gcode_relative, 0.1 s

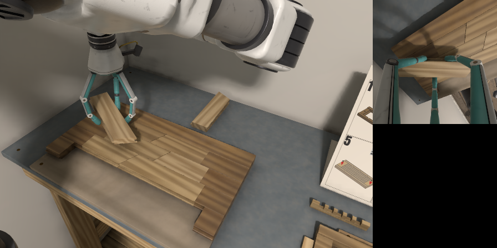R 427 -90 80, 1 0 -100, -99 -14 -1, 63, tips 0 -32 198, 29 20 199, -41 23 201. Base. Camera -146 -335 563, 76 7 -65, 12 -99 3

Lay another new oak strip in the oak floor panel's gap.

G91 G1 X-24.2 Y2.1 Z-1.6 A0.2 B-0.1 C5.8 S48.7
